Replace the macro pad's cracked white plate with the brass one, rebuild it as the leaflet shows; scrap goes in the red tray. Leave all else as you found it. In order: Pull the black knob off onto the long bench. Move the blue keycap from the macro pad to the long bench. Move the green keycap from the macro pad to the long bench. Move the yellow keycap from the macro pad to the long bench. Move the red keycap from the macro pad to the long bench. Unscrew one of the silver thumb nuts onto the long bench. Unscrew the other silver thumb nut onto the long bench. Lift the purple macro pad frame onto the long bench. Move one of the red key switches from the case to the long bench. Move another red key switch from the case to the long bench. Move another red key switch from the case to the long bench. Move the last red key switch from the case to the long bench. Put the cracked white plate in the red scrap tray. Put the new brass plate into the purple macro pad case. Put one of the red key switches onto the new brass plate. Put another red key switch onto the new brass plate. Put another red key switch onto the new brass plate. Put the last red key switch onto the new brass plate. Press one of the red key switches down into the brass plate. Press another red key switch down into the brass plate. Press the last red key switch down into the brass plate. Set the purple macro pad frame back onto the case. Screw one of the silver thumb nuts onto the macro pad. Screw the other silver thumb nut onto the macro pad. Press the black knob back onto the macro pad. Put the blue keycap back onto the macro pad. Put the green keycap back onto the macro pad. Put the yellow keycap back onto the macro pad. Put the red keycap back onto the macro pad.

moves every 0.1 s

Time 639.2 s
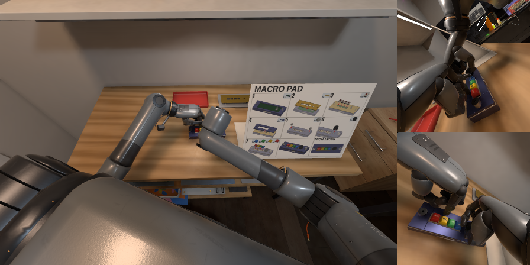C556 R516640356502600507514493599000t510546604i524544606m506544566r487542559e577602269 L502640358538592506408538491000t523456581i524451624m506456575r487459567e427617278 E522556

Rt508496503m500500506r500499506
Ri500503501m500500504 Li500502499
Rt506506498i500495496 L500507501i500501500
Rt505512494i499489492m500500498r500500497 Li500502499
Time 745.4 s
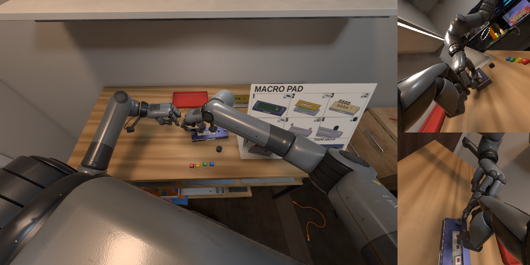C556 R493643355495600502404494528006t518530608i525563609m506544575r487540566e579584284 L477635356549587507414550492000t523456581i523453624m506456575r487459567e417614269 E522556

Rr500500501
hold
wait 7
R500500500500504500500
R500500499500513500500
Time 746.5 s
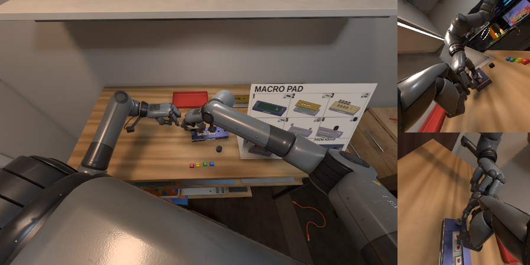C556 R493643355495600503405494532007t518530608i525563609m506544575r487540567e579584283 L477635356549587507414550492000t523456581i523453624m506456575r487459567e417614269 E522556

R500500499500520500500
R501500498500523500500
R500501498500523500500
R499501499500524500500
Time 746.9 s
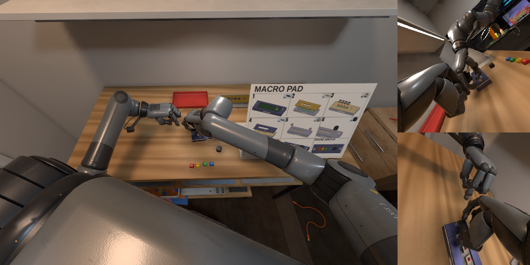C556 R494643355496600504421494561006t518530608i525563609m506544575r487540567e581589279 L477635356549587507414550492000t523456581i523453624m506456575r487459567e417614270 E522556

R499500499500525500500
R499500499501525500500
R498500499501527500500
R497500499500529500500
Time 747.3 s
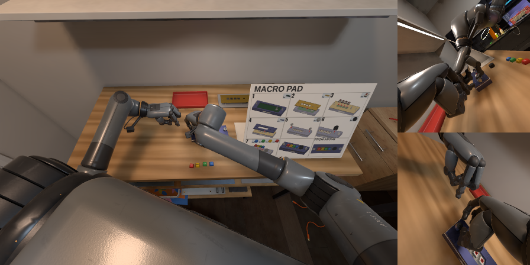C556 R495643355497600506451494587007t516529608i525563609m506544575r487540567e577597275 L476635356549587507414550492000t523456581i523453624m506456575r487459567e417614269 E522556

R499500500500500500500
hold
Rt502501500
Rt500501500
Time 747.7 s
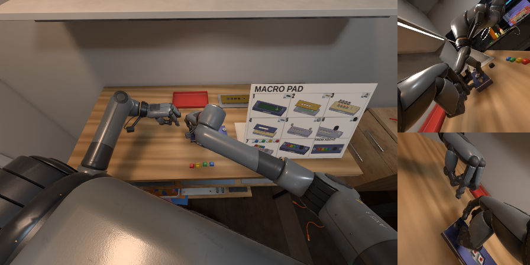C556 R495643355497600505446494584007t518530608i525563609m506544575r487540567e577597274 L476635356549587507414550492000t523456581i523453624m506456575r487459567e417614269 E522556

Rt499500500
Rt499499500i500501500
R500500500500499500500t500493500i501506500
R501500500500497500500t500490500i501510500
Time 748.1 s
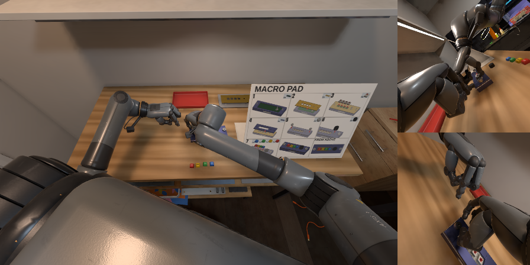C556 R495643355497600506446494584009t517529608i526564609m506544575r487540567e577597275 L477635356549587507414550492000t523456581i523453624m506456575r487459567e417614269 E522556

R501500500500496500500 L501500500
R501499500500496500500t500494500
R501500500500496500500
R501500500500496500500t500497500
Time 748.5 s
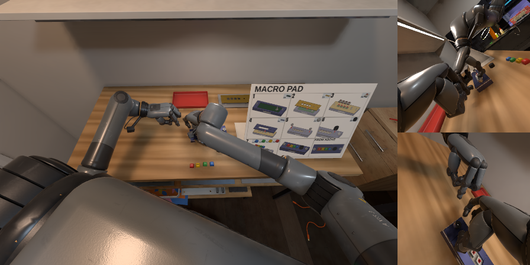C556 R495643355497600505440494580022t518520607i526573609m506544575r487540567e578596275 L477635356549587507414550492000t523456581i523453624m506456575r487459567e417614270 E522556

R500500500500496500500
R500500500500496500500
R500500500500496500500
R501500500500497500500t499500500
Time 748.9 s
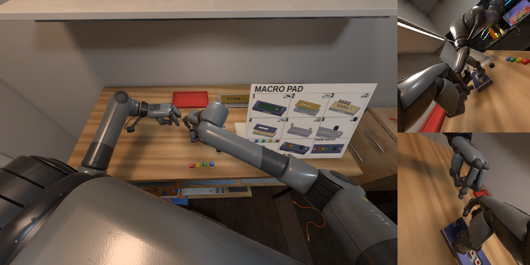C556 R495643355497600505436494576023t518519607i526573609m506544575r487540567e579595276 L477635356549587507414550492000t523456581i523453624m506456575r487459567e417614270 E522556

hold
hold
R500500500 L500500500
Rt498501500
Rt498501501
Rt498501501
hold
L500500500
hold
Rt498501500
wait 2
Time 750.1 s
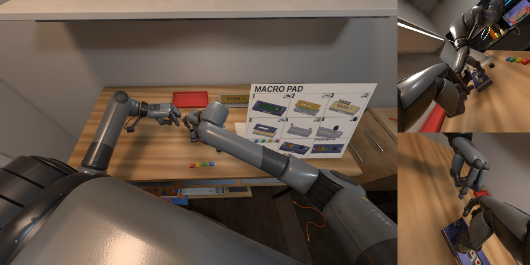C556 R494643355497600505436494576022t517520608i526573609m506544575r487540567e579595276 L477635356549587507414550492000t523456581i523453624m506456575r487459567e417614270 E522556

hold
hold
Rt498501499
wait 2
R501500501500504500500
R501500501500513500500
R500500500500519500500
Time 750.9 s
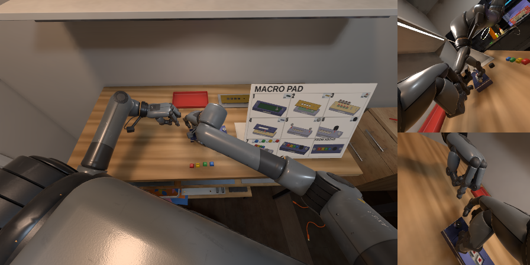C556 R495643355497600505446494584021t516520607i526573609m506544575r487540567e577596275 L477635356549587507414550492000t523456581i523453624m506456575r487459567e417614269 E522556

R500500499500520500500
R499500499500520500500t501500500
R499500500500521500500t502500500
R499500500500516500500
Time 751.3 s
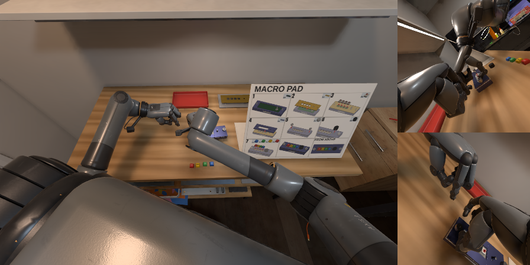C556 R495643355499600506470494595021t516520607i526573609m506544575r487540567e572601273 L477635356549587507414550492000t523456581i523453624m506456575r487459567e417614269 E522556

hold
R500500500501502500500
R500500500500499500500
hold
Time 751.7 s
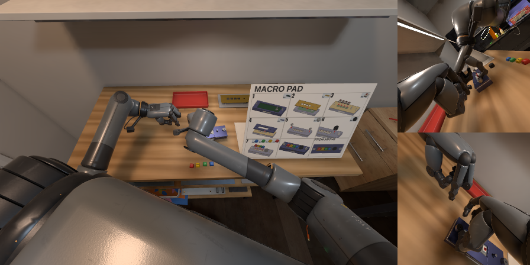C556 R495643355499600506476494597021t517520607i526573609m506544575r487540567e570602272 L477635356549587507414550492000t523456581i523453624m506456575r487459567e417614269 E522556

Rt501499500
Rt501499501
hold
R500500500500499500500t501493502i501506501
R500500500500497500500t501488505i501510506
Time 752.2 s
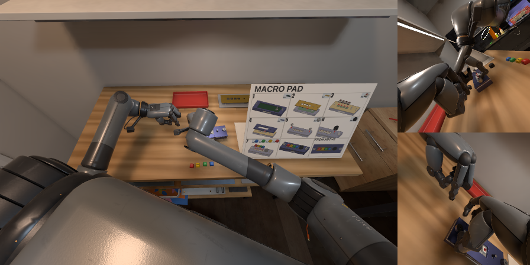C556 R495643355499600506474494596027t518516609i527576609m506544575r487540567e570601272 L477635356549587507414550492000t523456581i523453624m506456575r487459567e417614269 E522556

R500500500500496500500t500488506
R500500500500496500500t499495503
R501502499500496500500t499496503i500501501
R501503499500496500500
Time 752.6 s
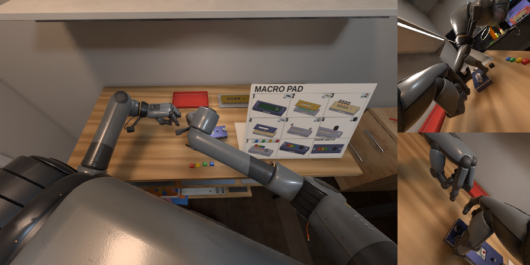C556 R495642355498600506468494595036t518511613i527583615m506544575r487540567e572601273 L477635356549587507414550492000t523456581i523453624m506456575r487459567e417614270 E522556

R501503499500496500500
R502503499500496499500t498496502
R502504499500496499500
R502504499500497500500
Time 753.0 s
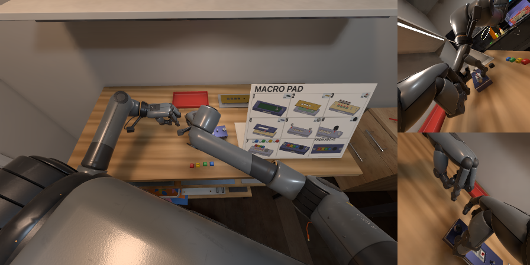C556 R495642355498600505463494593036t518510614i527583615m506544575r487540567e573600273 L477635356549587507414550492000t523456581i523453624m506456575r487459567e417614270 E522556

R502504499500498500500
hold
hold
R500500500500500500500t498497501
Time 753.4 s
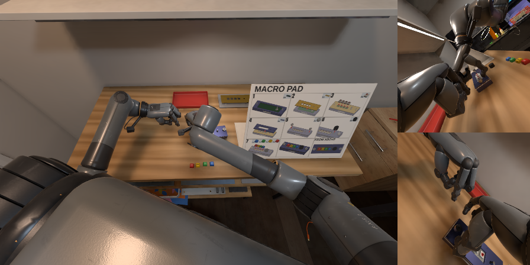C556 R495642355498600505462494592037t518510614i527583615m506544575r487540567e573600273 L477635356549587507414550492000t523456581i523453624m506456575r487459567e417614270 E522556

hold
Rt498498500
Rt500500499
Rt500501499
hold
Rt500502499
Rt501502499
hold
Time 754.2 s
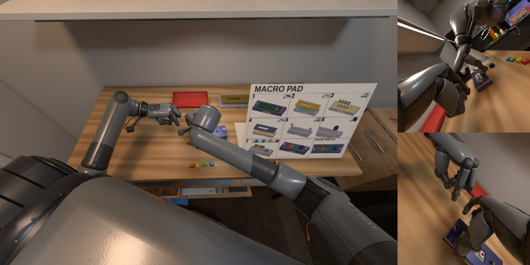C556 R494642355498600505462495592037t517510613i527583615m506544575r487540567e573600273 L477635356549587507414550492000t523456581i523453624m506456575r487459567e417614269 E522556

Rt501501500
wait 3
R500500500500503500500
R501500500500509500500
R501500500500513500500
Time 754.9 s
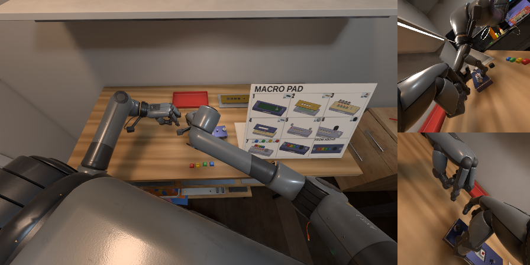C556 R495642355498600505467495594036t517510613i527583615m506544575r487540567e572600273 L477635356549587507414550492000t523456581i523453624m506456575r487459567e417614269 E522556

R500500499500510500500
R499500499500505500500
hold
hold
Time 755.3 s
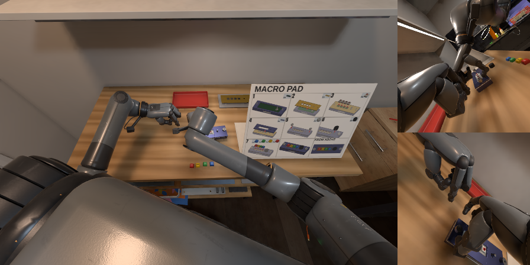C556 R495642354498600505477495597036t517510613i527583615m506544575r487540567e570602272 L477635356549587507414550492000t523456581i523453624m506456575r487459567e417614269 E522556

hold
R501499499
hold
R500500500
hold
R500500500
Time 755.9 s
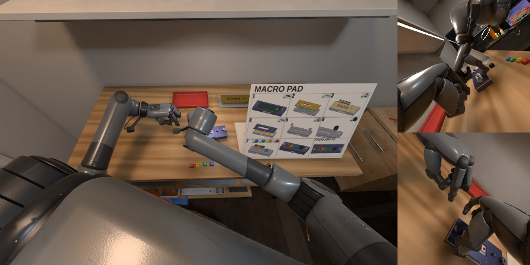C556 R495642354498600505477495597036t517511613i527583615m506544575r487540567e570602272 L477635356549587507414550492000t523456581i523453624m506456575r487459567e417614269 E522556

hold
Rt500505494i500495494
hold
Ri500495495
Rt500504499i500495499
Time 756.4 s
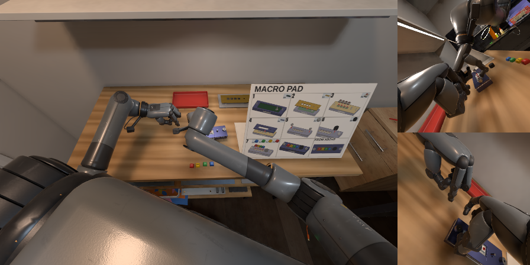C556 R495642354498600505477495597029t517515608i527578609m506544575r487540567e570602272 L477635356549587507414550492000t523456581i523453624m506456575r487459567e417614269 E522556

Rt500505500i500495500
Ri500495500
Rt500504500i500495500
Ri500495500
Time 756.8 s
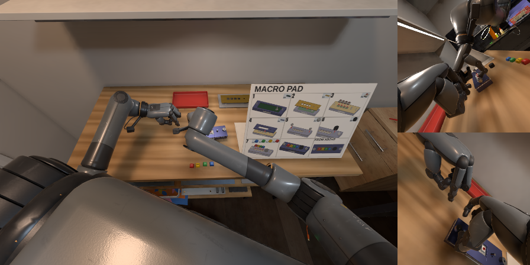C556 R495642354498600505477495597022t517520608i526572609m506544575r487540567e570602272 L477635356549587507414550492000t523456581i523453624m506456575r487459567e417614269 E522556

Rt500501500i500495500
Rt500497500i500495500
Ri500495500
Ri500495500
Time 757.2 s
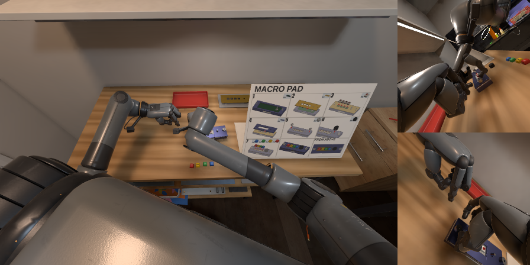C556 R495642354498600505477495597019t517519608i526565609m506544575r487540567e570602272 L477635356549587507414550492000t523456581i523453624m506456575r487459567e417614269 E522556

Ri500495500
Ri500495500
Ri500495500
Ri500495500
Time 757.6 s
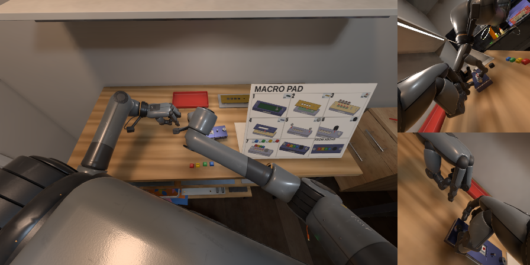C556 R495642354498600505477495597017t517518608i525559609m506544575r487540567e570602272 L477635356549587507414550492000t523456581i523453624m506456575r487459567e417614269 E522556

Ri500495500
Ri500495500
Ri500495500
Rt500501500i500499500
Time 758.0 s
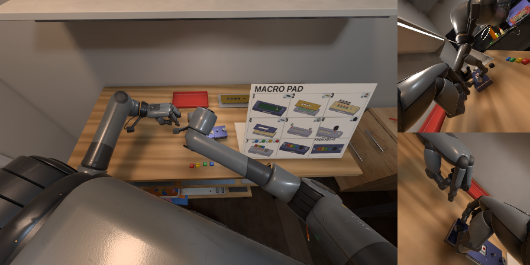C556 R495642354498600505477495597014t517518608i525553609m506544575r487540567e570602272 L477635356549587507414550492000t523456581i523453624m506456575r487459567e417614269 E522556

Rt500504499i500498498m500500499r500500499
Rt500502500i500498500m500500499r500501500
Rt500505500m500500499r500501500
Rt500501500i500501501m500500501r500500501
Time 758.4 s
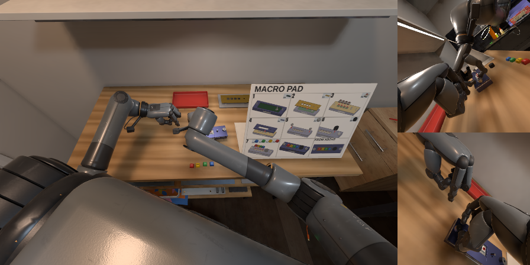C556 R495642354498600505477495597011t517520608i524551609m506544574r487541566e570602272 L477635356549587507414550492000t523456581i523453624m506456575r487459567e417614269 E522556

Rt500503499i500500499m500500499r500500499
Rt501504498i500498497m500500497r500500497
Ri500497498
Rt501504499i500496499m500500497r500500497
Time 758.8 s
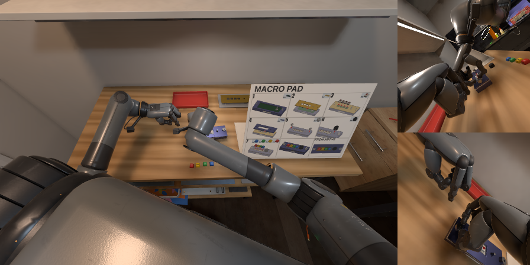C556 R495642354498600505477495597007t518524607i524550607m506544572r487541564e570602272 L477635356549587507414550492000t523456581i523453624m506456575r487459567e417614270 E522556

Rt500504499m500500497r500500497
Rm500500497
R500500500m500500497r500500497
Rm500500497r500500497
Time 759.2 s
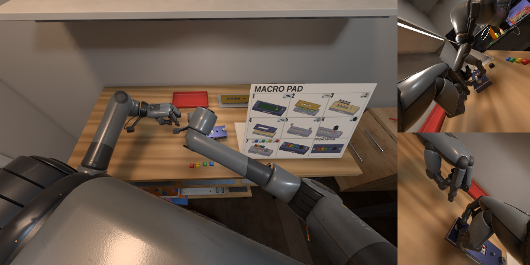C556 R495641354498600505476495597005t517525608i524550608m506544569r487541561e570602272 L477635356549587507414550492000t523456581i523453624m506456575r487459567e417614270 E522556

Rm500500497
Rm500500497r500501497
hold
Rm500501498
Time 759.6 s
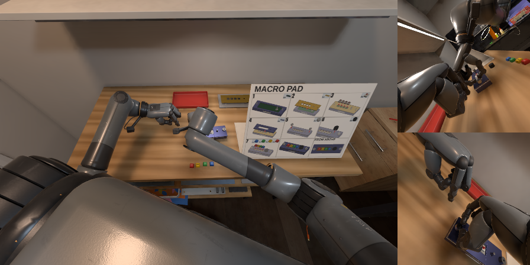C556 R495641354498600505477495597005t517525608i524550608m506544565r487542557e570602272 L477635356549587507414550492000t523456581i523453624m506456575r487459567e417614270 E522556

Rm500501498r500501499
hold
R500500500
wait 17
R500500500500497500500
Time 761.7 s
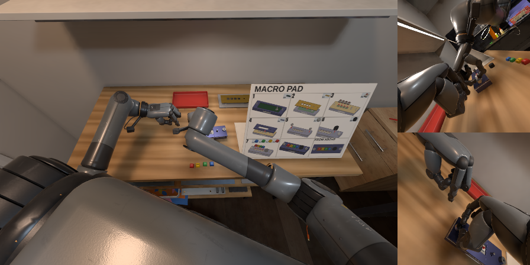C556 R495641354498600505476495597006t517525608i524550608m506545563r486543557e570602272 L477635356549587507414550492000t523456581i523453624m506456575r487459567e417614270 E522556

R500500500500493500500
R501500500500490500500
R501500500500489500500t501501499
R501501499500489500500i500498499m500500501r500500501
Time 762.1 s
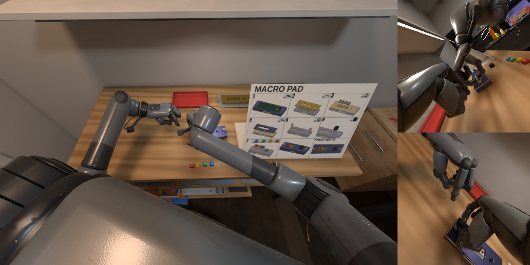C556 R495641354498600505464494593004t517527607i524550608m506545563r486543557e573600272 L477635356549587507414550492000t523456581i523453624m506456575r487459567e417614269 E522556

R500500499500489500500i500497498
R500500500500489500500t500501499
R500500500500489500500
R500500500500500500500t500503499i500495498r500500499
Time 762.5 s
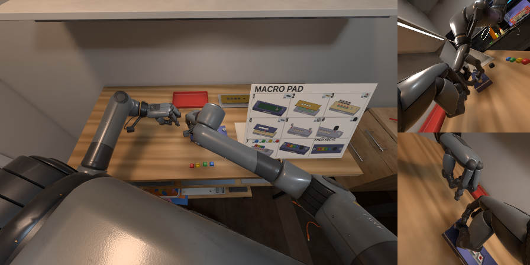C556 R494641354497600505449494586004t518527606i524549608m506545564r486543558e575598274 L477635356549587507414550492000t523456581i523453624m506456575r487459567e417614269 E522556

Rm500500499
hold
Rt500503500i499495498
hold
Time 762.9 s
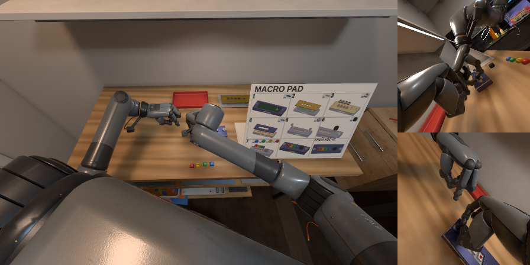C556 R494641354497600505453494588000t517530606i524547608m506545563r486543557e575599273 L477635356549587507414550492000t523456581i523453624m506456575r487459567e417614269 E522556

R500500500t500503500
Rt500499501i500500499m500500501r500500501
Rt500493504i501517505m500499505r500499505
Rt500484507i503530508m500499510r500497507
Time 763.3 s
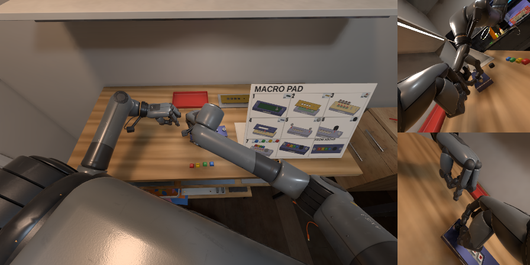C556 R494641355497600505453494588000t517530607i524548608m506545565r487542558e574599273 L477635356549587507414550492000t523456581i523453624m506456575r487459567e417614269 E522556

Rt500482507i503533507r500499506
Rt500484504i502523503m500501506r500499506
Rm500500503
Rt500496500
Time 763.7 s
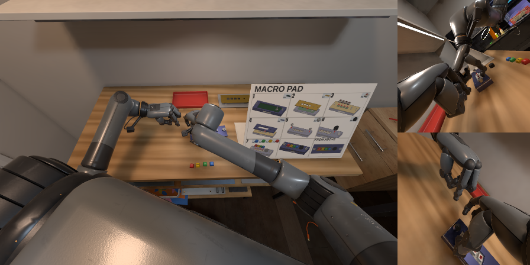C556 R494641355497600505453494588036t517510614i527582615m506544574r487540566e574599273 L477635356549587507414550492000t523456581i523453624m506456575r487459567e417614269 E522556

Rt500499500
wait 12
R501500499500501500500
R501500499500502500500
hold
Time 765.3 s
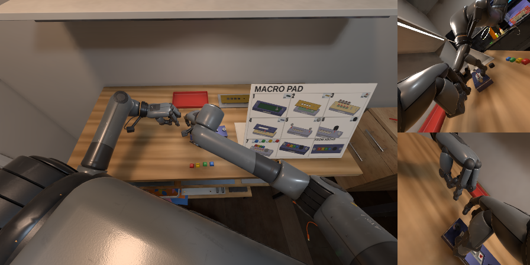C556 R495642354497600505454494589037t517510614i527582615m506544575r487540567e574599273 L477635356549587507414550492000t523456581i523453624m506456575r487459567e417614269 E522556

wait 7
Rt500504496i500497496
Rt500505494i500495494
Rt500505495
Rt500504497i500496498
Rt500504499i500496500
